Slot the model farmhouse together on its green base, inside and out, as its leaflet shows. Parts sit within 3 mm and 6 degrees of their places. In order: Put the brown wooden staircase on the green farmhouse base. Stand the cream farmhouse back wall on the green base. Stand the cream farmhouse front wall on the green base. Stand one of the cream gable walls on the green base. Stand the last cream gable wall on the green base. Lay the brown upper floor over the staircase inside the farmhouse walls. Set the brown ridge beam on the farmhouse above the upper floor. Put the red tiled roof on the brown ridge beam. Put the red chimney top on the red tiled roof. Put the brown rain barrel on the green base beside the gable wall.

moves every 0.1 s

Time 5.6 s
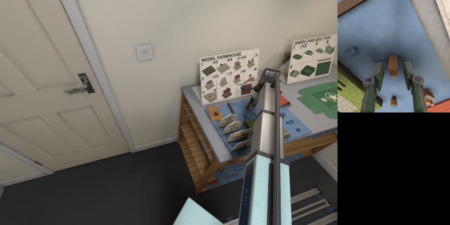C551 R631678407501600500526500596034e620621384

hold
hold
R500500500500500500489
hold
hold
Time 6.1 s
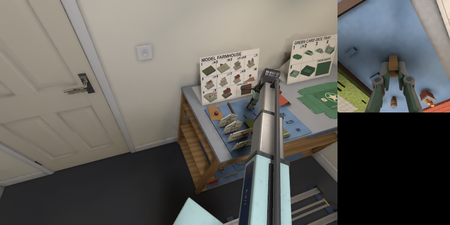C551 R631678407501600500526500596014e620621384

hold
R500499500
R499492500
R499484498500499500500
R500480491500496500500
R501482482500491500500
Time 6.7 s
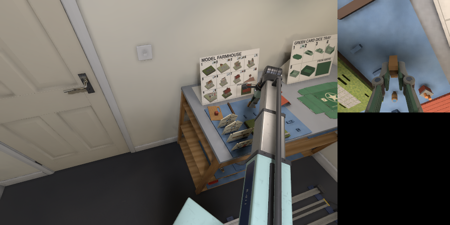C551 R631673406501600500524500597014e620618383

R501487467500484500500
R501490454500477500500
R501493444500472500500
R502493442500470500500
R502495448499474500500
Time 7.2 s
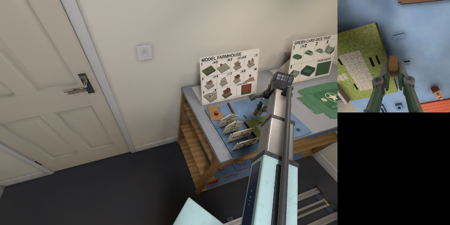C551 R631669385500600501487499599014e620614365

R503497458499479500500
R502503473499487500500
R502508485500493500500
R501509494500497500500
R501507498
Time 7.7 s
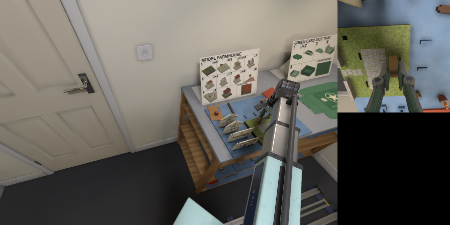C551 R632671375500600500471500596014e620615353

hold
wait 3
R500501500
R501502499
R501504499
R501505500
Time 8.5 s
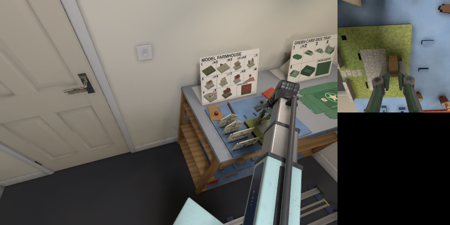C551 R632672375500600500471500596014e620616353

R500506500
R500506500
R500506500
R501506500
R501506500
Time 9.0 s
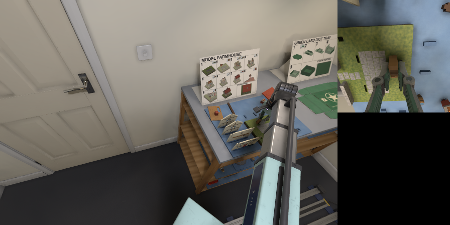C551 R632675375500600500471500596014e620619353

R501505500
R500500500
hold
hold
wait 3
R501500500500500500514
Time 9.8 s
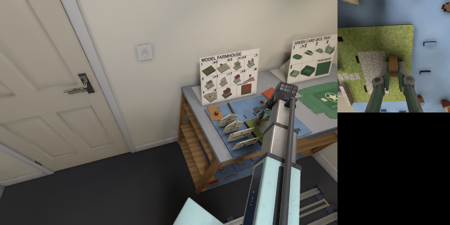C551 R632675375500600500471500596014e620619353

R501500500500500500508
hold
hold
hold
R500492500
R500482499
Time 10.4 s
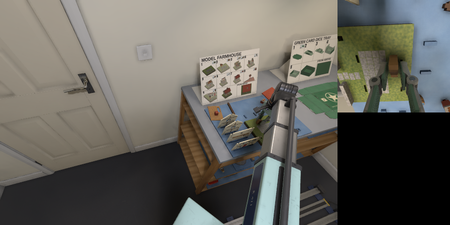C551 R633674375500600500471500596022e620618353

R499470499
R497465498500500500504
R488469493
R476478485499500500500
R460485475498500500500
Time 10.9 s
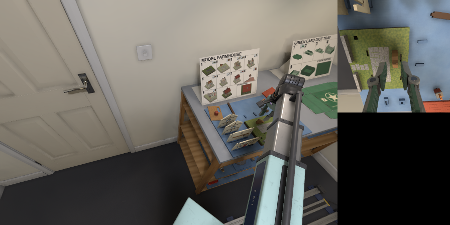C551 R629662373500600500471500596026e617608351

R448487468
R440485463498501499500
R437483461498501499500
R442484463
R450487468498500500500
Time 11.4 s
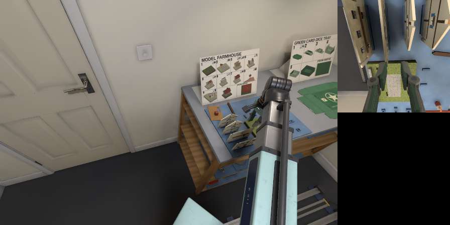C551 R605655358502600498472503596026e594602336

R465493477
R478500486
R490504494499500501500
R497505498
R500504500
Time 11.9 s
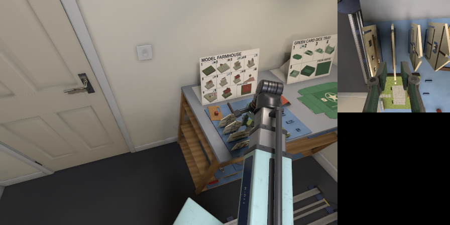C551 R595654351502600496472504596026e586602330

hold
hold
hold
R500508498502499500500
R500516497504499501500
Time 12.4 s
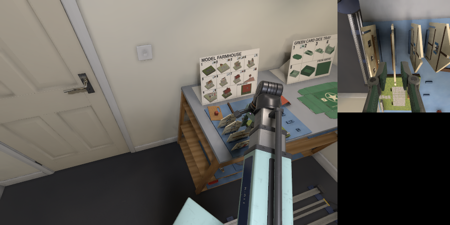C551 R595656351501600497471503596026e586603330

R500525497504499501500
R500528498
R499525500
R499519500
R499511500
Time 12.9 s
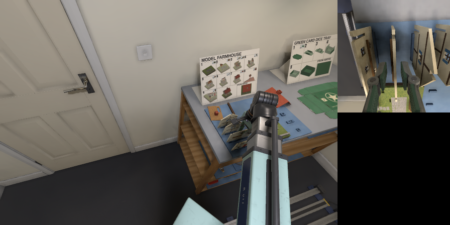C551 R595666350500600500471500596026e586612327

R500507500501500500484
hold
R500501500
hold
R500500501500500500491
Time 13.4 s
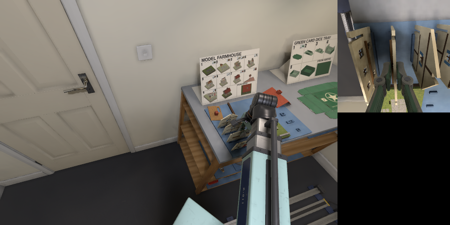C551 R595668350500600501471499596006e586613327

R500500500
hold
hold
R500498501
R500490501
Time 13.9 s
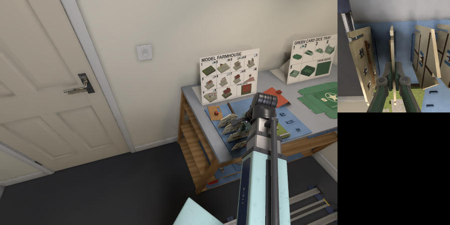C551 R595668350500600500471500596003e586613327

R502481503500500500500
R511473509
R523470516
R536467525
R546465532
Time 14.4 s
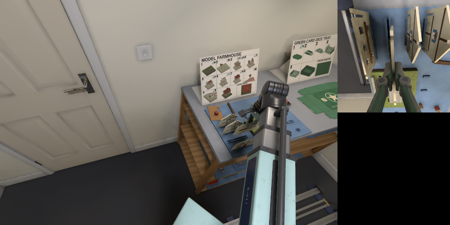C551 R601657355500600500471500596003e592604332

R552463537
R556462538
R556462537
R554464536
R548474532
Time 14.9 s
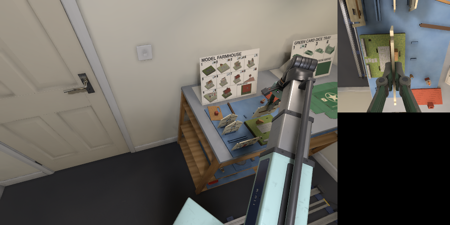C551 R624640371500600500471500596003e613589349

R541489528
R530514521
R520535514
R510551508
R504554504
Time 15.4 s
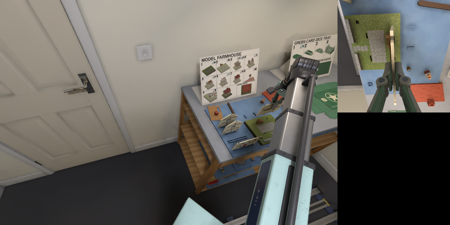C551 R637649380500600500471500596003e625594359

R501546502
R500533501500501500500
R500519500
R500510500
R500505500
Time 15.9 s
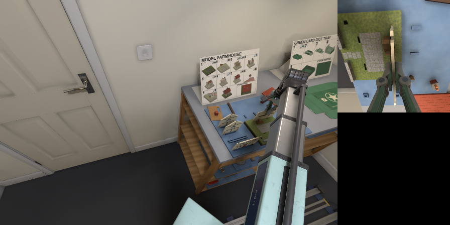C551 R637661381500600500472500596003e625607359

hold
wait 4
R499501499501499500500
R499503500
R499505500
R500506500
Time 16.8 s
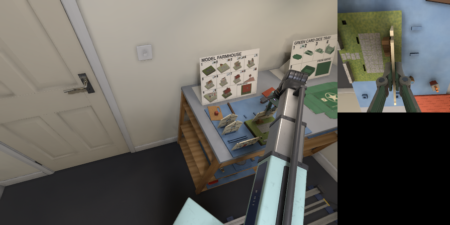C551 R637662381500600501471499596003e625608358

R500506500
R501506500
R500506500
hold
R500503500
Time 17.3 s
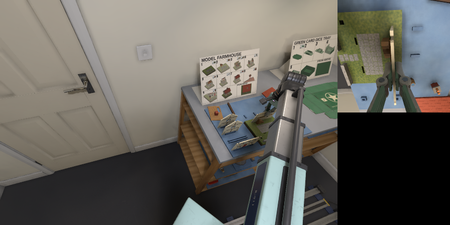C551 R637664381500600501471499596003e625610358

R500500500
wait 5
R500500500500500500524
hold
hold
hold
hold
